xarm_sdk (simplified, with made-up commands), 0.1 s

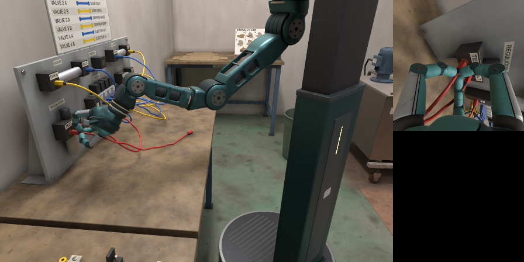R 326 670 937, 70 55 -46, 69 -36 63, 8, tips 0 -13 135, 10 6 135, -11 6 135. Base. Camera -510 860 1290, 72 -56 -42, -62 -78 -2
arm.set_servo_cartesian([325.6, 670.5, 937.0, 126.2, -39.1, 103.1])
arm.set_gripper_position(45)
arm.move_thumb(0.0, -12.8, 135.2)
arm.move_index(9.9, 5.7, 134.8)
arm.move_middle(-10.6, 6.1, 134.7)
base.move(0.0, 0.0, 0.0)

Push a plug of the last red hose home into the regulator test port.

arm.set_servo_cartesian([325.9, 670.6, 937.3, 126.2, -39.2, 103.1])
arm.set_gripper_position(0)
arm.move_thumb(0.0, -1.7, 127.7)
arm.move_index(-3.8, -2.4, 123.6)
arm.move_middle(3.4, -1.9, 123.7)
base.move(0.1, 0.0, 0.0)
